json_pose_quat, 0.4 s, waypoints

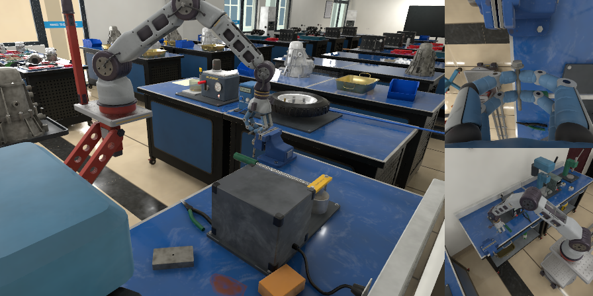R 496 -561 996, -2 6 -100, 0 -100 -6, 2, tips 18 -10 130, 18 8 130, -18 9 130, -18 -9 130. Camera -492 -1247 1456, 68 60 -41, 67 -74 2
{"arm": {"position": [0.496, -0.561, 0.996], "rotation": [0.031, -0.999, 0.000, 0.008], "gripper": 0.002, "thumb": [0.018, -0.010, 0.130], "index": [0.018, 0.008, 0.130], "middle": [-0.018, 0.009, 0.130], "ring": [-0.018, -0.009, 0.130]}}

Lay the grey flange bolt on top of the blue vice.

{"arm": {"position": [0.618, -0.547, 0.995], "rotation": [0.011, -1.000, 0.004, 0.000], "gripper": 0.000, "thumb": [0.018, -0.006, 0.127], "index": [0.018, 0.000, 0.126], "middle": [-0.018, 0.000, 0.125], "ring": [-0.018, 0.000, 0.125]}}
